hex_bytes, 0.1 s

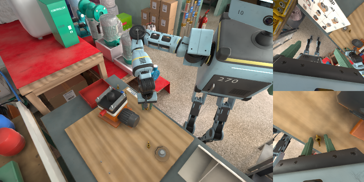R 40 745 531, 1 100 0, -100 1 -7, 36. L 414 293 242, 0 100 0, -96 0 28, 110. Base. Camera 772, -3 74 67, 100 3 0

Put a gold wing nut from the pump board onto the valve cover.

800800800800800800AC0800800800800800800000800800800
